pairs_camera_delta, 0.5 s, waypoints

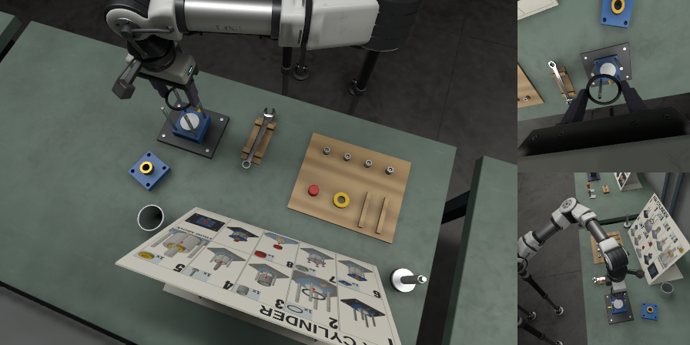R -164 -158 675, 6 33 94, -94 -31 17, 60. Base. Camera 747, -5 -33 -94

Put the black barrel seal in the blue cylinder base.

position x=-10 y=-3 z=+6 rotation rx=-0.1 ry=-0.3 rz=+0.6 grip=-6
